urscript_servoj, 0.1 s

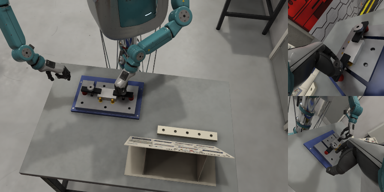R joints 38 103 -87 105 149 -38 -113, 210 -459 182, 0 0 -100, 40 92 0, 41, tips 15 8 124, 15 85 125, 6 43 74. L joints 50 -10 -91 67 33 -46 30, 351 -201 105, -1 -1 -100, -52 86 0, 18, tips 13 -21 124, 15 -63 125, 7 -45 62. Torso joints 518. Base. Camera 1033 -456 1180, -47 27 -84, 44 90 4
servoj([0.6565, 1.7961, -1.5155, 1.8294, 2.6052, -0.6659, -1.9660]) # right
rq_move(147) # right
set_thumb([0.015, 0.008, 0.124]) # right
set_index([0.015, 0.085, 0.125]) # right
set_middle([0.006, 0.043, 0.074]) # right
servoj([0.8660, -0.1663, -1.5906, 1.1683, 0.5676, -0.8071, 0.5224]) # left
rq_move(207) # left
set_thumb([0.013, -0.021, 0.124]) # left
set_index([0.015, -0.063, 0.125]) # left
set_middle([0.007, -0.045, 0.062]) # left
set_torso([0.518])
set_base([0.000, 0.000, 0.0000])

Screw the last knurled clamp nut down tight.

servoj([0.6554, 1.7948, -1.5125, 1.8300, 2.6014, -0.6652, -1.9607]) # right
rq_move(146) # right
set_thumb([0.015, 0.009, 0.124]) # right
set_middle([0.006, 0.044, 0.074]) # right
servoj([0.8726, -0.1571, -1.5862, 1.1661, 0.5720, -0.8077, 0.5154]) # left
rq_move(243) # left
set_thumb([0.012, -0.023, 0.124]) # left
set_index([0.016, -0.062, 0.125]) # left
set_middle([0.007, -0.045, 0.063]) # left
set_base([0.000, 0.000, 0.0003])
